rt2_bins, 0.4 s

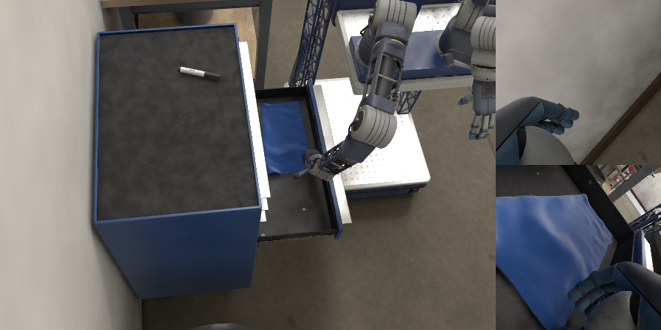R 390 -355 35, 0 0 -100, -100 -1 0, 29, tips 13 19 105, 18 61 105, 3 60 105, -11 61 102. L 617 -73 663, 0 0 -100, -100 0 0, 81, tips 13 10 103, 18 -89 104, 3 -89 105, -11 -90 102. Camera 1254 -731 1745, -46 8 -88, 12 99 3

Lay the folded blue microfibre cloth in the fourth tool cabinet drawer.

0 128 127 115 128 128 128 164 128 128 128 128 128 128 128 128 128 128 128 128 128 128 128 128 128 128 0 128 128 128 128 128 128 128 128 128 128 128 128
